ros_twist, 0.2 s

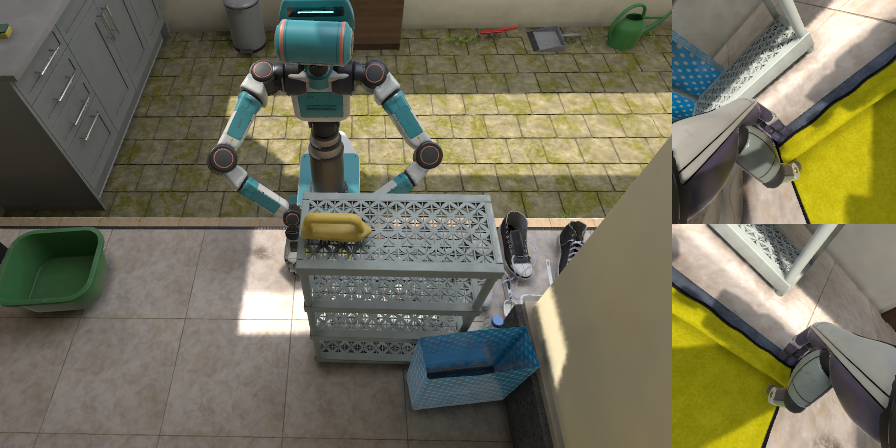R 571 -82 28, -10 0 -99, 99 4 -10, 43, tips 15 18 122, 21 77 123, 4 76 123, -12 77 119, -28 79 107. L 561 141 28, -11 0 -99, -99 -5 11, 43, tips 15 -18 122, 21 -76 123, 4 -76 123, -13 -77 119, -28 -78 107. Camera 1451 116 1580, -57 -3 -82, -2 100 -3

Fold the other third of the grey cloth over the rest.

right_twist: {linear: {x: -0.043, y: -0.001, z: -0.007}, angular: {x: -0.01, y: 0.21, z: 0.00}}
right_gripper: {position: 0.044}
right_thumb: {thumb_x: 0.000, thumb_y: 0.000, thumb_z: 0.000}
right_index: {index_x: 0.000, index_y: 0.000, index_z: 0.000}
right_middle: {middle_x: 0.000, middle_y: 0.000, middle_z: 0.000}
right_ring: {ring_x: 0.000, ring_y: 0.000, ring_z: 0.000}
right_little: {little_x: 0.000, little_y: 0.000, little_z: 0.000}
left_twist: {linear: {x: -0.043, y: -0.001, z: -0.005}, angular: {x: -0.01, y: 0.21, z: 0.00}}
left_gripper: {position: 0.043}
left_thumb: {thumb_x: 0.000, thumb_y: 0.000, thumb_z: 0.000}
left_index: {index_x: 0.000, index_y: 0.000, index_z: 0.000}
left_middle: {middle_x: 0.000, middle_y: 0.000, middle_z: 0.000}
left_ring: {ring_x: 0.000, ring_y: 0.000, ring_z: 0.000}
left_little: {little_x: 0.005, little_y: 0.001, little_z: 0.000}
